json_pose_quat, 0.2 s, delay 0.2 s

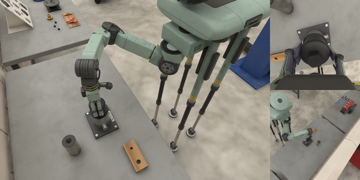R 679 10 984, -1 0 -100, -33 -94 0, 77. Base. Camera 801 516 1688, -36 -53 -77, -83 55 0
{"arm": {"position": [0.679, 0.010, 0.984], "rotation": [0.001, 0.986, -0.169, -0.003], "gripper": 0.077}, "base": [0.000, 0.000, 0.000]}

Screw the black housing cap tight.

{"arm": {"position": [0.679, 0.011, 0.984], "rotation": [0.002, 0.813, -0.582, 0.001], "gripper": 0.066}}
